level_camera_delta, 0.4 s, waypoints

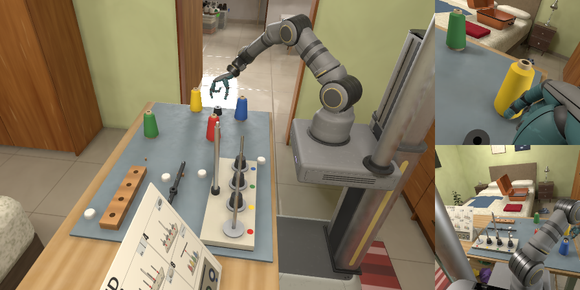R 21 580 1156, -6 88 -47, -99 0 13, 31, tips 13 10 105, 13 69 105, 6 37 62. Base. Camera 662, 2 59 81, 100 -3 0

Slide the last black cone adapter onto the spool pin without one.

R498534479500500500496t500504500i500496500m500500499 B500500500
